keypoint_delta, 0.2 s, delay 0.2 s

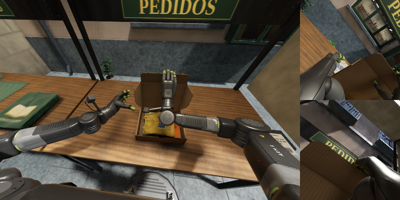R 84 330 475, 8 18 98, 1 -98 18, 84, tips 15 -2 124, 21 98 124, 4 96 125, -12 97 122, -28 98 106. L -88 379 376, 95 8 29, 30 -19 -94, 96, tips 15 36 106, 21 -129 107, 4 -131 108, -12 -131 105, -31 -125 83. Base. Camera 1462, 0 72 70, 100 0 0

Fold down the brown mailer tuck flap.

R499511482500491501501514499t501499500i500495501m500500500r500500500l500498501 L500500500498500505501498496t500500500i500500500m500500500r500500500l500499500 B500500500
